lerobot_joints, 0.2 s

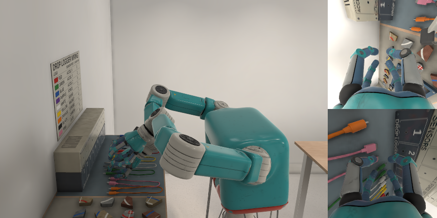R joints 115 21 -95 96 -120 82 -21, 538 21 42, 74 -10 -67, 36 -77 52, 38, tips 0 -26 123, 25 0 123, 0 25 123, -25 0 123. L joints 109 62 -75 125 -117 89 -42, 517 169 171, 76 7 -64, -39 -74 -54, 28, tips 0 21 123, 21 0 123, 0 -21 123, -21 0 123. Torso joints 279. Base. Camera 379 1142 650, -3 -96 -29, -100 3 2
{"right_j1.pos": 115.2, "right_j2.pos": 21.0, "right_j3.pos": -95.4, "right_j4.pos": 95.7, "right_j5.pos": -120.0, "right_j6.pos": 82.0, "right_j7.pos": -20.7, "right_grip.pos": 30, "right_thumb_x.pos": 0.0, "right_thumb_y.pos": -25.5, "right_thumb_z.pos": 123.3, "right_index_x.pos": 25.4, "right_index_y.pos": 0.0, "right_index_z.pos": 123.0, "right_middle_x.pos": 0.0, "right_middle_y.pos": 25.4, "right_middle_z.pos": 123.0, "right_ring_x.pos": -25.4, "right_ring_y.pos": 0.0, "right_ring_z.pos": 123.0, "left_j1.pos": 109.4, "left_j2.pos": 61.9, "left_j3.pos": -75.1, "left_j4.pos": 124.8, "left_j5.pos": -117.1, "left_j6.pos": 89.1, "left_j7.pos": -41.9, "left_grip.pos": 23, "left_thumb_x.pos": 0.0, "left_thumb_y.pos": 21.0, "left_thumb_z.pos": 123.1, "left_index_x.pos": 20.8, "left_index_y.pos": 0.0, "left_index_z.pos": 122.9, "left_middle_x.pos": 0.0, "left_middle_y.pos": -20.9, "left_middle_z.pos": 122.9, "left_ring_x.pos": -20.8, "left_ring_y.pos": 0.0, "left_ring_z.pos": 122.9, "t1.pos": 278.8, "forward.pos": 0.0, "left.pos": 0.0, "turn_left.pos": 0.0}

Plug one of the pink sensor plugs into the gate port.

{"right_j1.pos": 113.9, "right_j2.pos": 19.8, "right_j3.pos": -96.3, "right_j4.pos": 94.6, "right_j5.pos": -121.4, "right_j6.pos": 81.4, "right_j7.pos": -20.1, "right_grip.pos": 30, "right_thumb_x.pos": 0.0, "right_thumb_y.pos": -25.3, "right_thumb_z.pos": 123.2, "right_index_x.pos": 25.6, "right_index_y.pos": 0.0, "right_index_z.pos": 123.0, "right_middle_x.pos": 0.0, "right_middle_y.pos": 25.6, "right_middle_z.pos": 123.0, "right_ring_x.pos": -25.6, "right_ring_y.pos": 0.0, "right_ring_z.pos": 123.0, "left_j1.pos": 109.4, "left_j2.pos": 62.0, "left_j3.pos": -75.1, "left_j4.pos": 124.9, "left_j5.pos": -117.1, "left_j6.pos": 89.0, "left_j7.pos": -41.9, "left_grip.pos": 23, "left_thumb_x.pos": 0.0, "left_thumb_y.pos": 21.1, "left_thumb_z.pos": 123.1, "left_index_x.pos": 20.8, "left_index_y.pos": 0.0, "left_index_z.pos": 123.0, "left_middle_x.pos": 0.0, "left_middle_y.pos": -21.7, "left_middle_z.pos": 123.1, "left_ring_x.pos": -20.8, "left_ring_y.pos": 0.0, "left_ring_z.pos": 123.0, "t1.pos": 278.8, "forward.pos": 0.0, "left.pos": 0.0, "turn_left.pos": 0.0}
